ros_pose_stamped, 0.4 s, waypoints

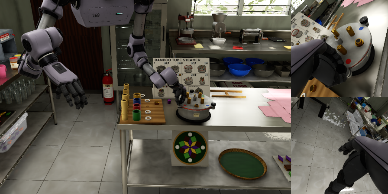R 481 -310 413, 0 0 -100, 82 57 0, 96, tips 15 -12 123, 26 105 124, 5 106 125, -16 106 122, -40 102 103. L 209 378 127, 0 0 -100, 34 -94 0, 23, tips 15 -28 124, 22 -66 125, 5 -65 125, -12 -43 55, -28 -40 50. Base. Camera 1321 -464 806, -79 43 -43, 48 88 0
right_pose: {position: {x: 0.4811, y: -0.3104, z: 0.4134}, orientation: {x: -0.463, y: -0.886, z: -0.001, w: 0.001}}
right_gripper: {position: 0.0960}
right_thumb: {thumb_x: 0.0150, thumb_y: -0.0120, thumb_z: 0.1231}
right_index: {index_x: 0.0259, index_y: 0.1055, index_z: 0.1244}
right_middle: {middle_x: 0.0050, middle_y: 0.1062, middle_z: 0.1253}
right_ring: {ring_x: -0.0161, ring_y: 0.1062, ring_z: 0.1217}
right_little: {little_x: -0.0397, little_y: 0.1020, little_z: 0.1032}
left_pose: {position: {x: 0.2089, y: 0.3777, z: 0.1270}, orientation: {x: -0.985, y: -0.172, z: -0.002, w: 0.000}}
left_gripper: {position: 0.0227}
left_thumb: {thumb_x: 0.0145, thumb_y: -0.0280, thumb_z: 0.1239}
left_index: {index_x: 0.0222, index_y: -0.0661, index_z: 0.1251}
left_middle: {middle_x: 0.0050, middle_y: -0.0654, middle_z: 0.1255}
left_ring: {ring_x: -0.0118, ring_y: -0.0434, ring_z: 0.0554}
left_little: {little_x: -0.0277, little_y: -0.0400, little_z: 0.0505}
base: {forward: 0.0000, left: 0.0000, turn_left: 0.000}

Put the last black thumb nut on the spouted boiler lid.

right_pose: {position: {x: 0.4808, y: -0.3102, z: 0.4134}, orientation: {x: -0.463, y: -0.886, z: -0.001, w: 0.001}}
right_thumb: {thumb_x: 0.0150, thumb_y: -0.0119, thumb_z: 0.1231}
right_index: {index_x: 0.0259, index_y: 0.1054, index_z: 0.1244}
right_ring: {ring_x: -0.0161, ring_y: 0.1062, ring_z: 0.1218}
left_pose: {position: {x: 0.2083, y: 0.3781, z: 0.1297}, orientation: {x: -0.985, y: -0.172, z: -0.001, w: 0.001}}
left_gripper: {position: 0.0074}
left_thumb: {thumb_x: 0.0153, thumb_y: -0.0390, thumb_z: 0.1209}
left_index: {index_x: 0.0222, index_y: -0.0590, index_z: 0.1232}
left_middle: {middle_x: 0.0050, middle_y: -0.0600, middle_z: 0.1233}
left_ring: {ring_x: -0.0116, ring_y: -0.0435, ring_z: 0.0554}
left_little: {little_x: -0.0274, little_y: -0.0397, little_z: 0.0506}
base: {forward: -0.0002, left: 0.0001, turn_left: 0.000}
